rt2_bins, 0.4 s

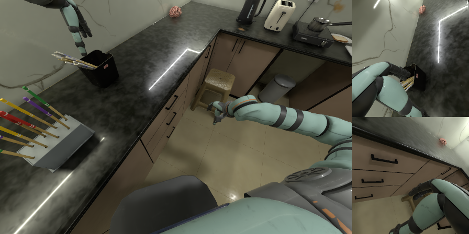R 409 -306 208, -2 9 -100, 99 -12 -3, 71, tips 13 -3 105, 18 80 106, 3 81 105. L 551 105 514, 0 0 -100, -100 0 0, 81, tips 13 10 103, 18 -89 104, 3 -90 105. Base. Camera 162 -24 682, 50 -19 -84, -28 -96 5

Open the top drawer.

0 167 147 93 161 136 83 143 128 140 128 128 116 128 128 116 128 128 128 128 128 128 128 0 128 128 128 128 128 128 128 128 128 128 128 128
